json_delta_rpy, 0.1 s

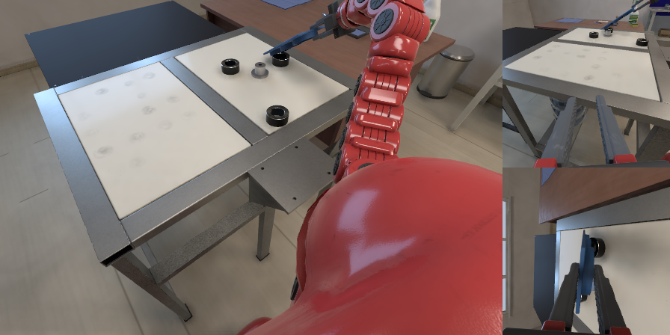R 634 -684 169, 79 -21 -58, -59 3 -81, 20. L 673 199 114, 31 -88 -35, -93 -36 9, 27. Camera 144 -48 478, 50 -40 -77, -62 -78 0

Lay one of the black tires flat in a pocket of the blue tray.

{"right": {"position": {"x": -10.0, "y": -1.3, "z": 6.0}, "rotation": {"roll": 0.5, "pitch": 0.7, "yaw": 0.5}, "grip": 0.00}}
